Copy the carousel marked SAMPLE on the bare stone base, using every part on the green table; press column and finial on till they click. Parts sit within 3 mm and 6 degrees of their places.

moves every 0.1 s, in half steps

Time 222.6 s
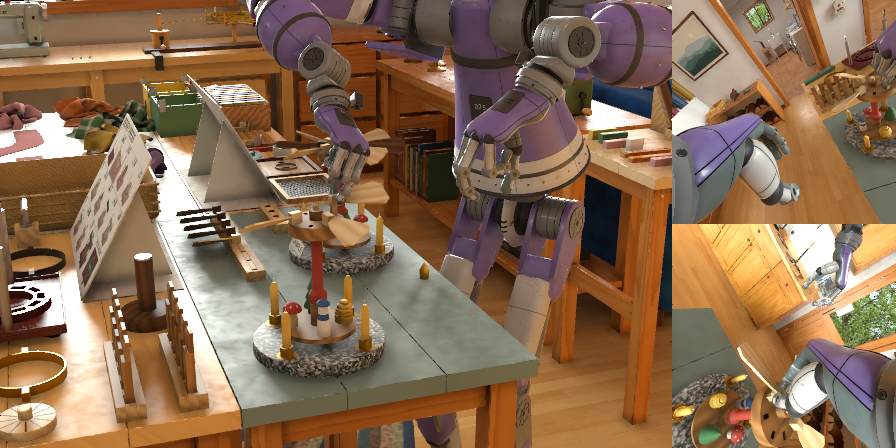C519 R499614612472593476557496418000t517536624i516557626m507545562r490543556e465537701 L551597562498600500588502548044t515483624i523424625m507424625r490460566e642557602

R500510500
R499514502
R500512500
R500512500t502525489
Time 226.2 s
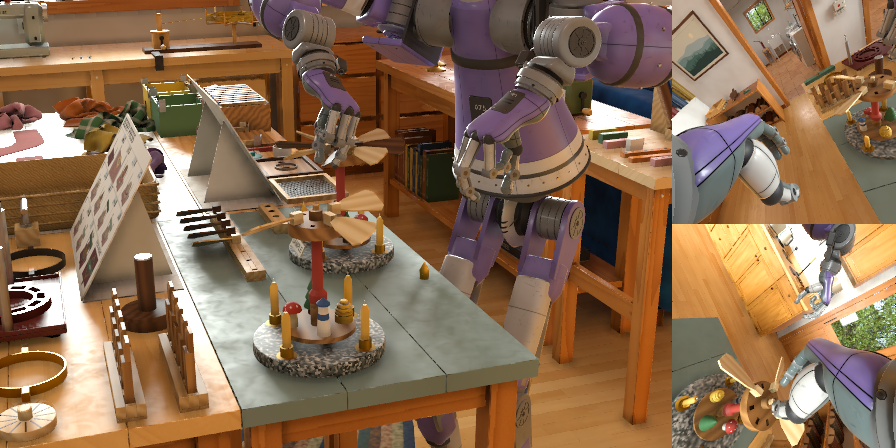C519 R494599619476594475563496423012t515528624i515566625m506543572r490541566e464527713 L552597562498600500588502548044t515483624i523424625m507424625r490460566e642557602

R442458605508510493500m500500502e477498621
R439474613508510493500e480516629
R439498613508510493500e480550629
R438506610508510493500e488564625
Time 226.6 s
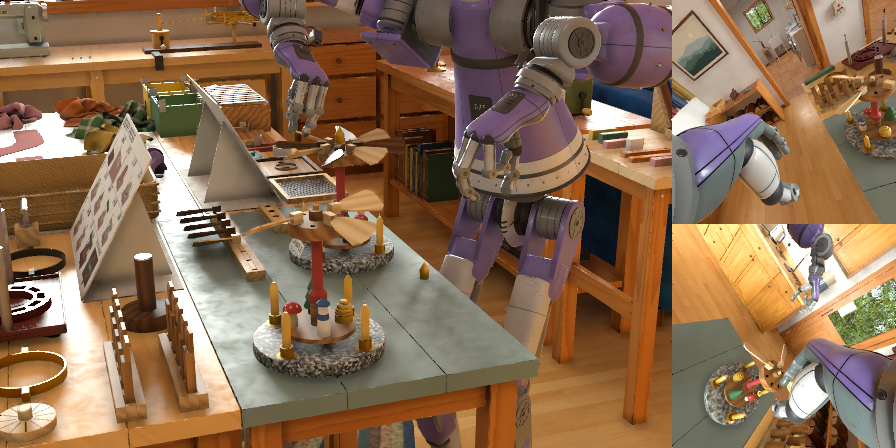C519 R482592642479596480557496418012t515528624i515566625m506543574r490540566e459530740 L551597562498600500588502548044t515483624i523424625m507424625r490460566e642557602

R434526608510512492500e499566616
R433536606509512491500e512560607
R434550604509512491500e517566601
R438562601510512489500e527568590
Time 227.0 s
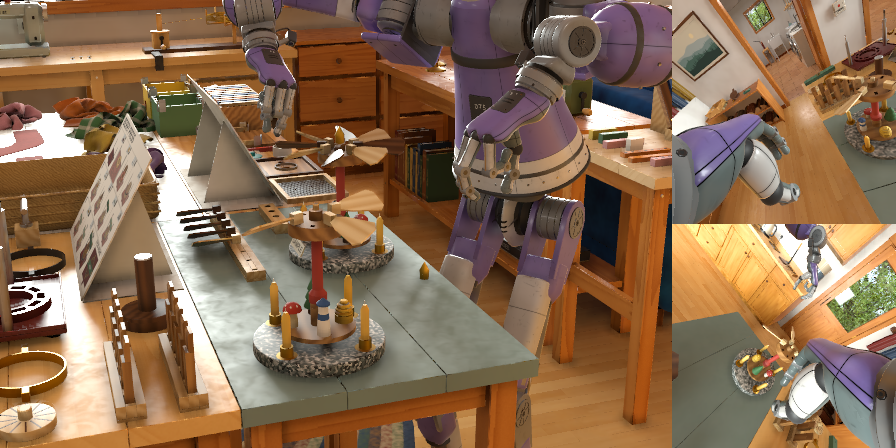C519 R469599664484598487550497414012t515528624i515566625m506543574r490540566e461544764 L551597562498600500588502548044t515483624i523424625m507424625r490460566e642557602

R440568596509512491500
R442570592509514491500
R446578592509512491500
R447580590509512491500
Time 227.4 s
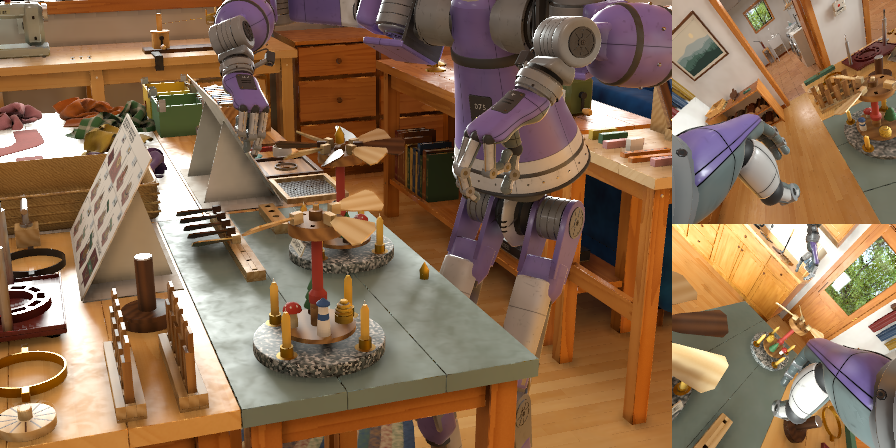C519 R457614684490599493542498409012t515528624i515566625m506543574r490540566e468555778 L551597562498600500588502548044t515483624i523424625m507424625r490460566e642557602

R451582587508512493500
R451586586506512492500
R454590585506510492500
R456590581505508494500
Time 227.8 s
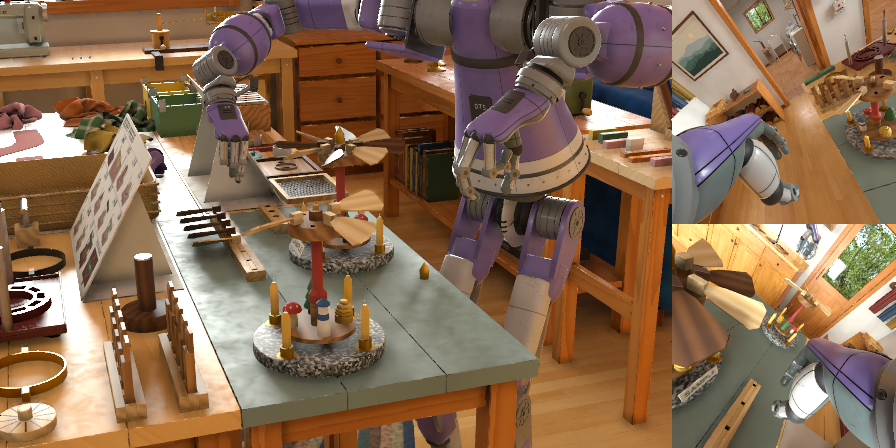C519 R447632702496600498535499406012t515528624i515566625m506543574r490540566e472559785 L551597562498600500588502548044t515483624i523424625m507424625r490460566e642557602

R458592575504508495500
R461594570503508495500
R471584553
R481572535e482508472
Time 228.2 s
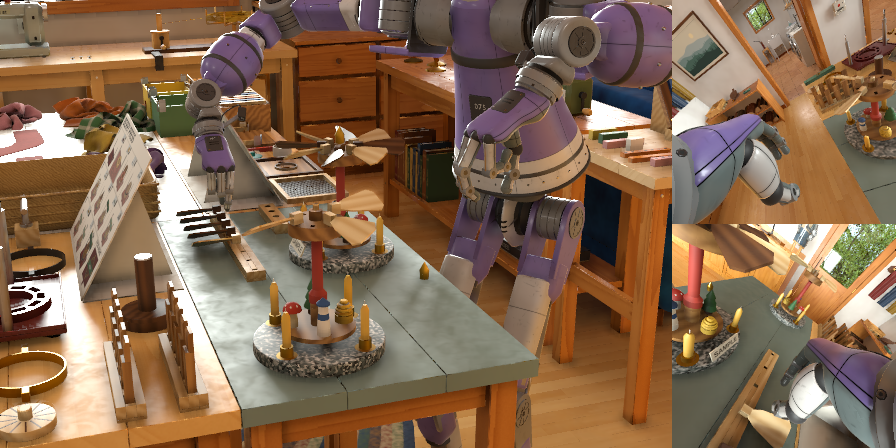C519 R440651717500600500530500405012t515528624i515566625m506543574r490540566e470560782 L551597562498600500588502548044t515483624i523424625m507424625r490460566e642557602

R490556517e485512475
R497544507e490514480
R499526502e494510489
hold
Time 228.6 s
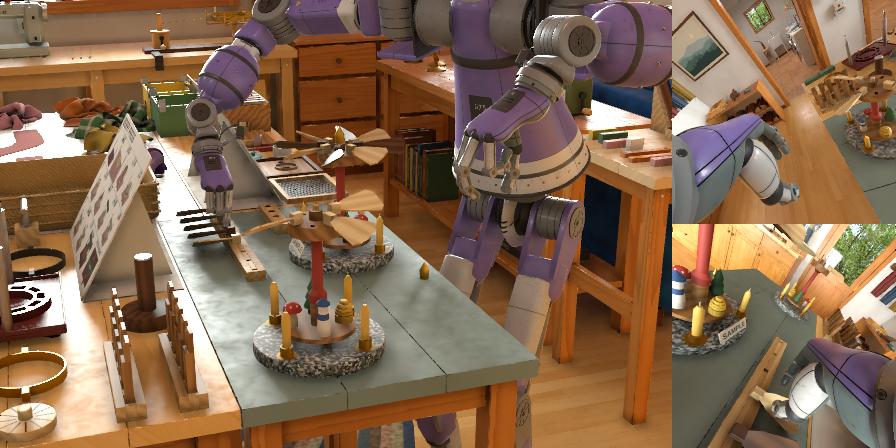C519 R438660719500600500530500405012t515528624i515566625m506543574r490540566e467563778 L551597562498600500588502548044t515483624i523424625m507424625r490460566e642557602

hold
hold
hold
R510508502500502500500t500498500i499501500
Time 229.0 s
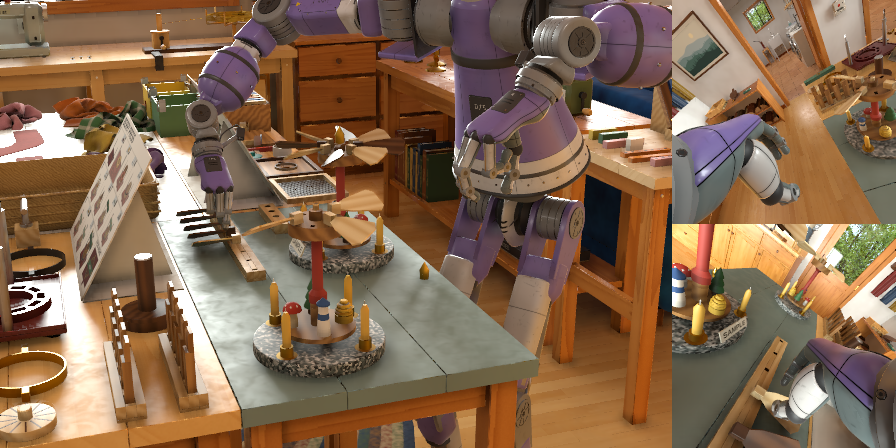C519 R438660719500600500530500405012t515528624i515566625m506543574r490540566e467563778 L551597562498600500588502548044t515483624i523424625m507424625r490460566e642557602

R520516505
R523526506500504500500i500501500
R520532505
R512530503
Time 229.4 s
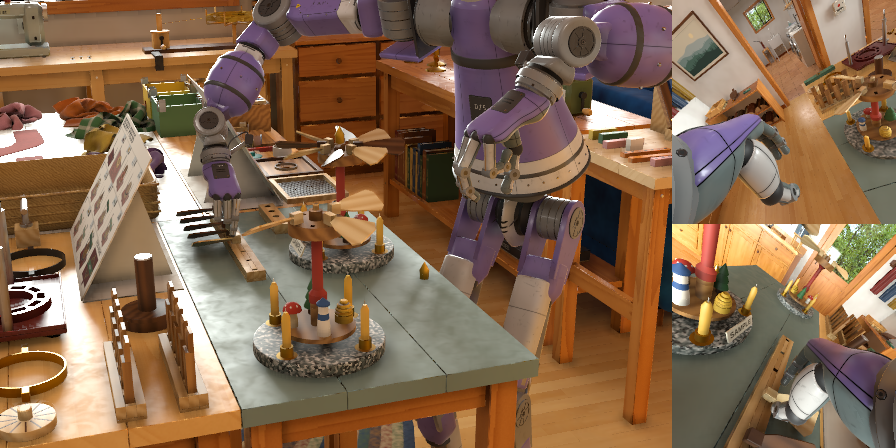C519 R443665720500600500528500404015t515526624i515567625m506543574r490540566e468564778 L551597562498600500588502548044t515483624i523424625m507424625r490460566e642557602

R504524502
R500514500
hold
hold
hold
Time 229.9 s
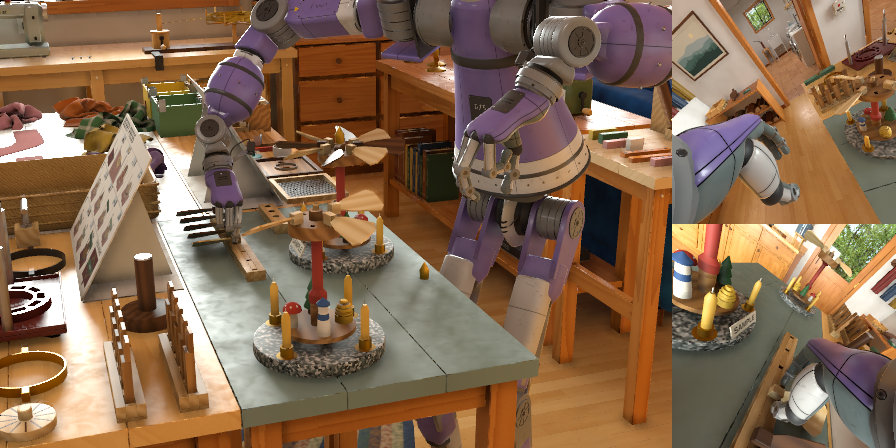C519 R443669720500600500528500404015t515526624i515567625m506543574r490540566e467565776 L551597562498600500588502548044t515483624i523424625m507424625r490460566e642557602

Rt501505500i500495500
Rt500510500i500490500
Rt501502500i500498500
Rt501511498i502489497m500500498r500500498
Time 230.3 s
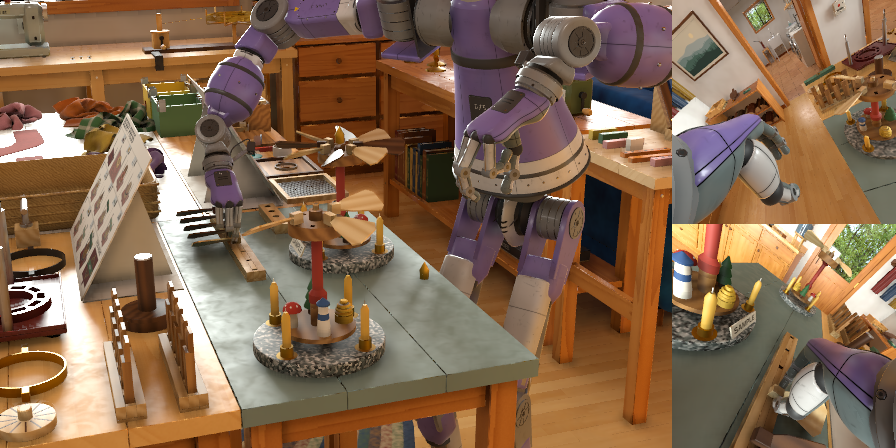C519 R443669720500600500528500404006t515532624i516561625m506543574r490540566e467565776 L551597562498600500588502548044t515483624i523424625m507424625r490460566e642557602

Rt500501500i500496500m500500501r500500501
Rt500501501i500498501m500500501r500500501
Rt500504499i500496499m500500501r500500501
Rt502516494i503485493m500500497r500500497
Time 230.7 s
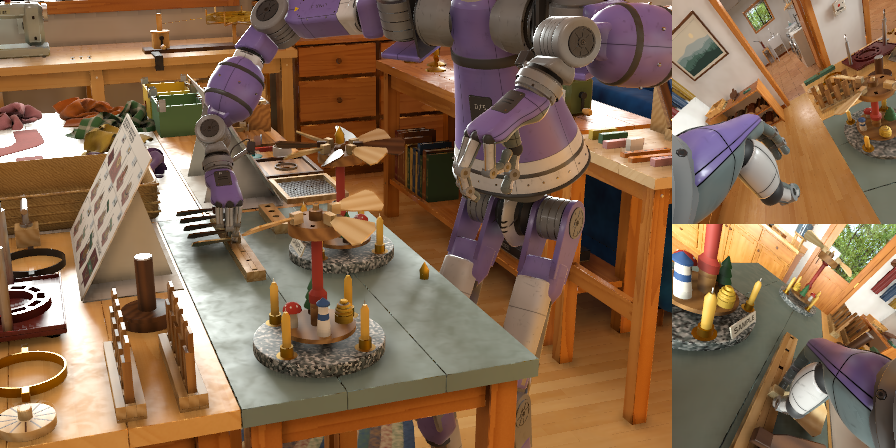C519 R443669720500600500528500404001t515534624i516558625m506543574r490540566e467565776 L551597562498600500588502548044t515483624i523424625m507424625r490460566e642557602

Rt503524489i505478488
Ri504478489m500500497r500500497
Rt503525490i505476489m500500497r500500497
Rt502524490m500500497
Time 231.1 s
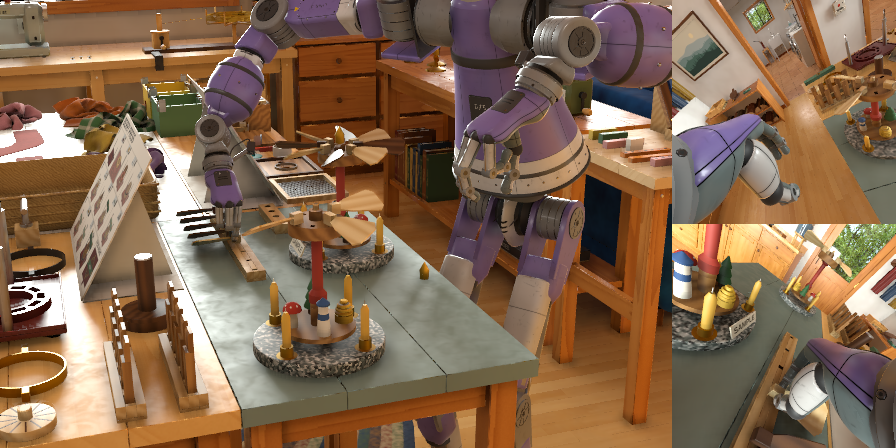C519 R443669720500600500528500404000t516536623i516557624m506544570r490541562e467565776 L551597562498600500588502548044t515483624i523424625m507424625r490460566e642557602

Rm500500497r500500497
Rm500500497r500500497
hold
R500498500m500500497r500501497
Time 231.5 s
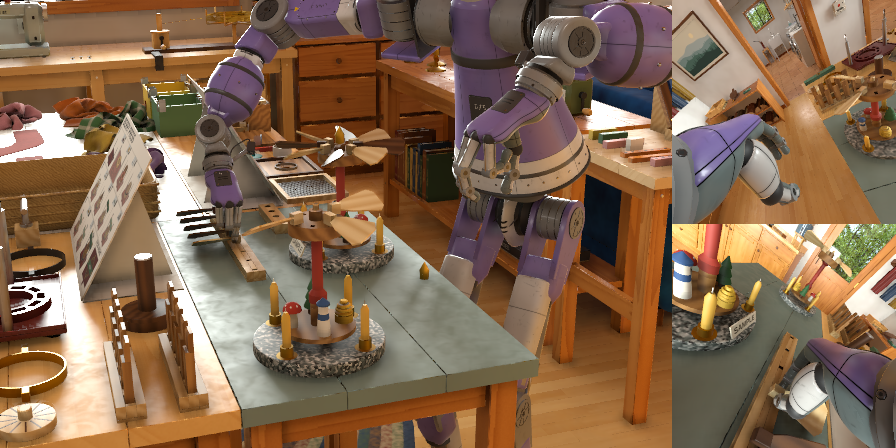C519 R443669720500600500528500404000t515536623i516557625m506544567r490541558e467565776 L551597562498600500588502548044t515483624i523424625m507424625r490460566e642557602

R500484500
R500468500t503524490m500500497
R500454496m500501498r500501499
R501444489
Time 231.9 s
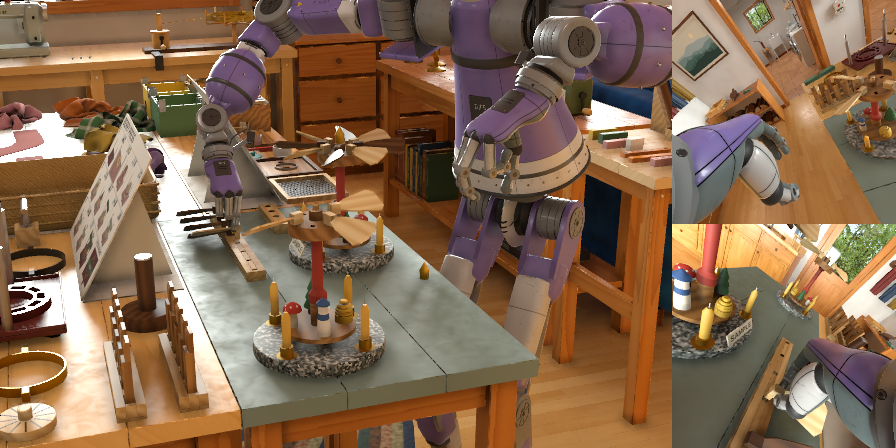C519 R443661720500600500528500404000t515536623i516557625m507544564r490542556e469563780 L551597562498600500588502548044t515483624i523424625m507424625r490460566e642557602

R499424469500506500500
R498408448500514500500
R497400426500522500500
R498400415500528500500
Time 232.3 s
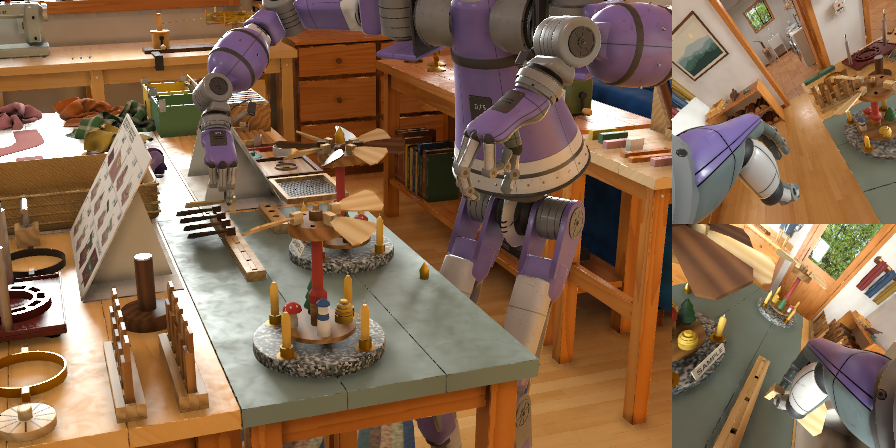C519 R443642708499600500517500401000t515536623i516557625m507545564r490542556e472559785 L551597562498600500588502548044t515483624i523424625m507424625r490460566e642557602

R496404408498530499500
R496404403497532501500
R500408401497536501500
R502412400499538502500
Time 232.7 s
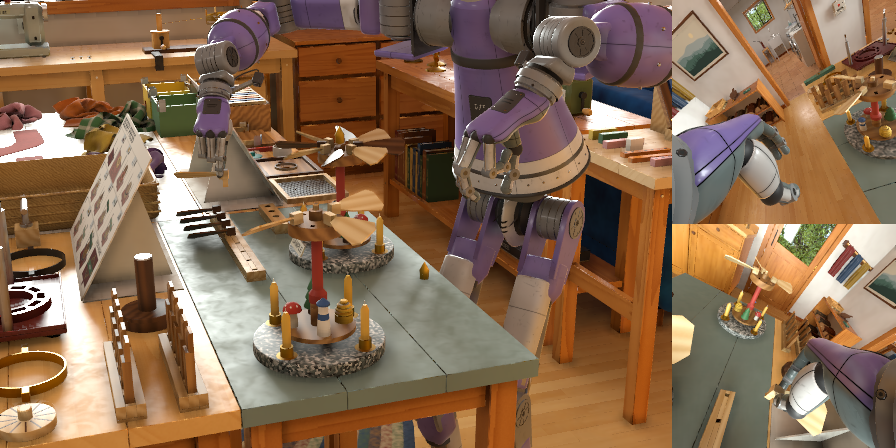C519 R442623688498600499493499400000t515536623i516557625m507545564r490542556e469558781 L551597562498600500588502548044t515483624i523424625m507424625r490460566e642557602

R508414398499538502500
R512414393499540502500
R522422391497540501500
R532430389497540501500e459474397
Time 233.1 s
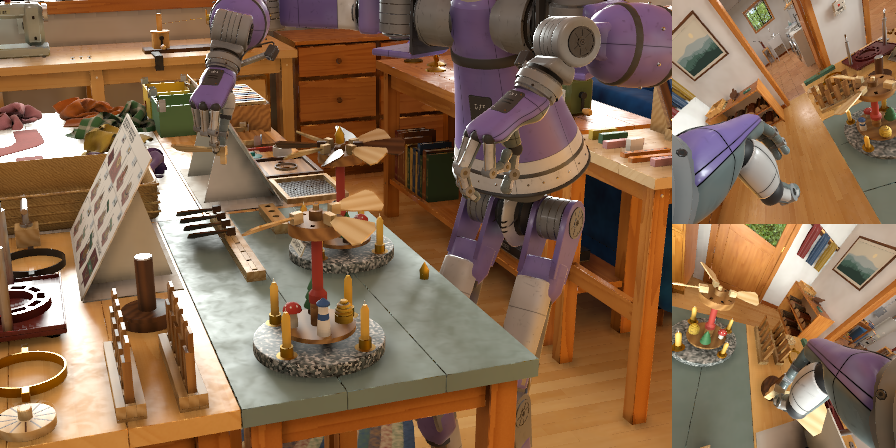C519 R446606665497600499466498406000t515536623i516557625m507545564r490542556e461556766 L551597562498600500588502548044t515483624i523424625m507424625r490460566e642557602

R549444390499540502500
R562456390499540502500
R575472391499538502500
R581480392499538502500e497478344
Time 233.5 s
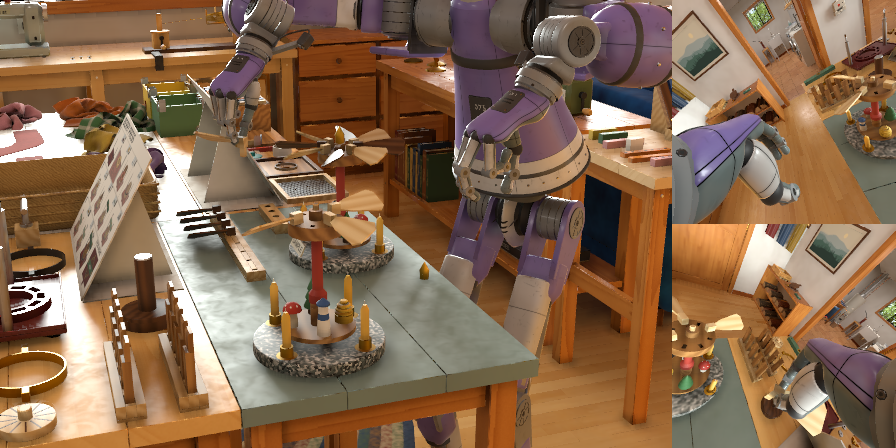C519 R459597643496600500441498419000t515536623i516557625m507545564r490542556e455551740 L551597562498600500588502548044t515483624i523424625m507424625r490460566e642557602

R586490395499536502500e514476341
R587502397499532502500e530484346
R589520403501528503500e543498350
R582538414501524503500e551512367
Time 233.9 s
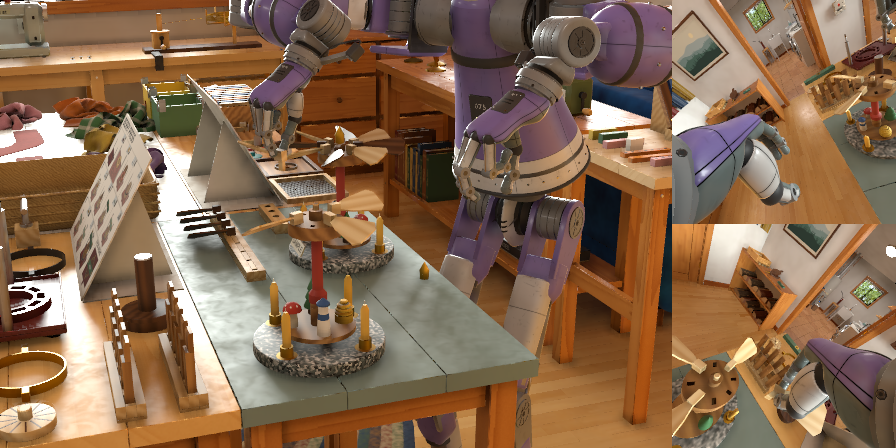C519 R477599622494600502425497434000t515536623i516557625m507545564r490542556e461548707 L551597562498600500588502548044t515483624i523424625m507424625r490460566e642557602

R560550437499518502500
R538558460500512500500
R514552484
R503540497
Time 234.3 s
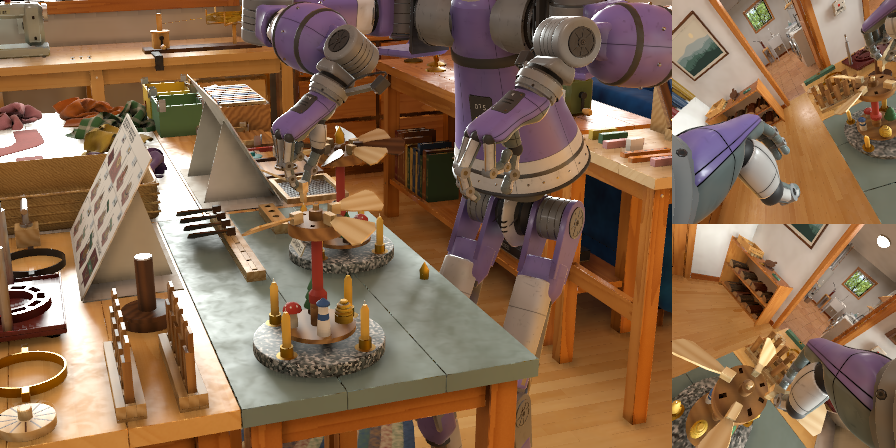C519 R484610615494600503420497440000t515536623i516557625m507545564r490542556e467553693 L551597562498600500588502548044t515483624i523424625m507424625r490460566e642557602

R500522500
R500508500
hold
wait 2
R500502500498502499500
